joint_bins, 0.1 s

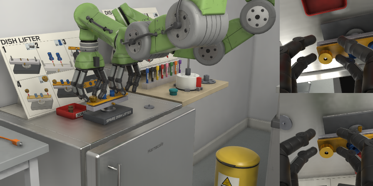R joints -12 -4 44 74 116 152 50, 489 -110 91, -1 0 -100, 20 98 0, 34, tips 18 -25 147, 18 25 147, -18 26 147, -18 -25 147. L joints -21 7 54 43 133 131 -135, 539 22 92, 0 0 -100, -32 -95 0, 34, tips 18 25 146, 18 -25 147, -18 -25 147, -18 25 147. Torso joints 789. Base. Camera -214 927 422, 51 -82 -27, -85 -53 1

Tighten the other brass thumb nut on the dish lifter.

128 126 135 123 129 127 129 68 128 128 128 128 128 128 128 126 127 128 128 128 128 131 120 138 123 136 123 70 128 128 128 128 128 128 128 128 128 128 128 128 132 128 128 128
